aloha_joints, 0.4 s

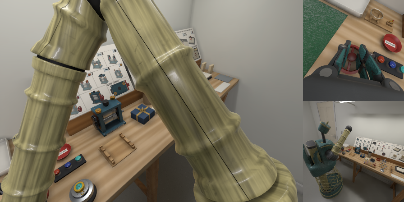R joints 135 -10 57 132 -134 -53 136, 495 245 42, 62 36 -70, 50 -87 0, 25. Torso joints 553. Base. Head -26 35. Camera 130 -38 568, 73 -35 -58, -44 -90 0
[2.352, -0.171, 0.987, 2.297, -2.333, -0.928, 2.370, 0.23, 0.553, 0.000, 0.000, 0.000, -0.451, 0.618]

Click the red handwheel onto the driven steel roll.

[2.420, -0.119, 1.025, 2.301, -2.233, -0.868, 2.315, 0.11, 0.553, 0.000, 0.000, 0.000, -0.449, 0.618]
